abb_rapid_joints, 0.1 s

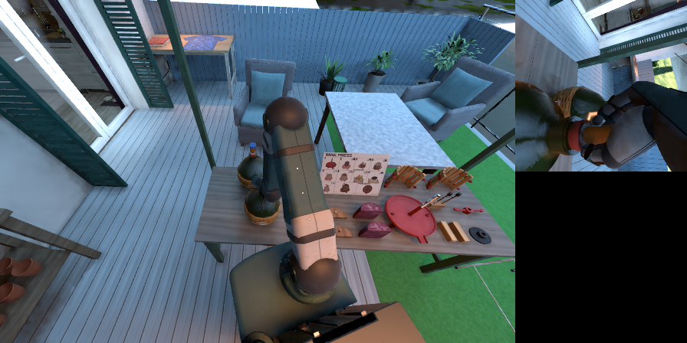R joints 2 45 137 -51 -41, 506 -30 1020, 30 -41 -87, 87 48 7, 29, tips 16 23 124, 21 68 125, 4 67 125. Torso joints 858. Base. Head -17 52. Camera 12 151 1804, 59 -18 -78, -29 -96 0
MoveAbsJ [2.5,45.0,136.9,-51.5,-40.7], vmax, fine, tool0;
g_MoveTo 29.0;
Set_thumb [15.6,23.3,124.4];
Set_index [21.4,67.9,125.1];
Set_middle [4.0,66.7,125.3];
Set_torso [858.4];
Set_base [0.0,0.0,0.0];
Set_head [-17.1,51.7];

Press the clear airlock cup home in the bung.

MoveAbsJ [2.5,45.2,136.8,-51.6,-40.7], vmax, fine, tool0;
g_MoveTo 14.0;
Set_thumb [15.6,26.8,123.6];
Set_index [21.3,65.6,124.4];
Set_middle [4.1,64.0,124.5];
Set_head [-17.1,51.6];
